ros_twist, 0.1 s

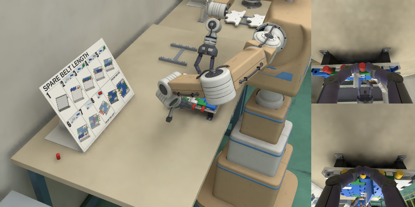R 318 83 923, -5 50 -87, -100 -9 0, 0, tips 0 -8 146, 0 4 147. L 293 344 923, 7 -70 -71, 100 10 0, 7, tips 0 11 145, 0 -13 146. Base. Camera -187 1400 1830, 40 -68 -61, -87 -50 0

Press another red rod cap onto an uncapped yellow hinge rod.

right_twist: {linear: {x: 0.000, y: 0.000, z: 0.000}, angular: {x: 0.00, y: 0.00, z: 0.00}}
right_gripper: {position: 0.000}
right_thumb: {thumb_x: 0.000, thumb_y: 0.000, thumb_z: 0.000}
right_index: {index_x: 0.000, index_y: 0.000, index_z: 0.000}
left_twist: {linear: {x: 0.005, y: -0.021, z: 0.003}, angular: {x: 0.00, y: 0.00, z: 0.00}}
left_gripper: {position: 0.000}
left_thumb: {thumb_x: 0.000, thumb_y: 0.000, thumb_z: 0.000}
left_index: {index_x: 0.000, index_y: 0.000, index_z: 0.000}
cmd_vel: {linear: {x: 0.000, y: 0.000}, angular: {z: 0.00}}
